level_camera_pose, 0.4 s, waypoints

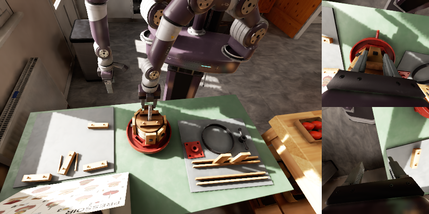R -217 628 604, 0 100 0, 11 0 -99, 70. L -8 606 468, -1 100 0, 99 1 12, 45. Base. Camera 760, 7 80 60, 100 -9 0
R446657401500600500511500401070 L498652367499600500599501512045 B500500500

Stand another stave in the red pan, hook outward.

R446657401500600499512499401070 L498652367498600502599502512035 B500501500
